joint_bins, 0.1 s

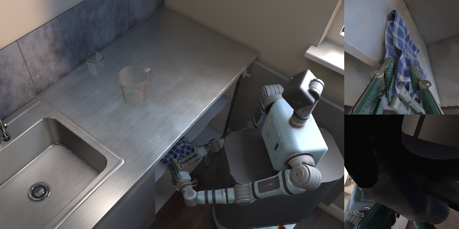R joints -4 3 67 138 -44 -68, 448 -126 513, 87 48 11, 24 -22 -95, 2. L joints 33 -12 44 69 -66 -32, 496 -103 554, 22 -94 -26, -36 -33 87, 26. Torso joints 48. Camera 675 782 2090, -11 -61 -78, -99 13 4

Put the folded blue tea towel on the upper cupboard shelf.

128 128 128 128 128 128 1 128 128 128 128 128 128 55 128
